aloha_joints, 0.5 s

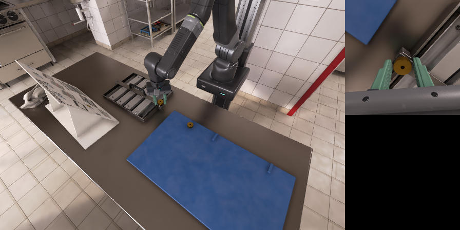R joints 12 39 93 0 49 -54, 505 -159 927, 0 1 -100, 66 -75 0, 36. Torso joints 480. Base. Camera 923 223 1510, -51 -37 -78, -57 82 -2
[0.206, 0.676, 1.615, 0.007, 0.850, -0.935, 0.33, 0.480, 0.000, 0.000, 0.000]

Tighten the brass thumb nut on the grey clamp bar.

[0.204, 0.676, 1.618, -0.003, 0.847, -2.023, 0.33, 0.480, 0.000, 0.000, 0.000]
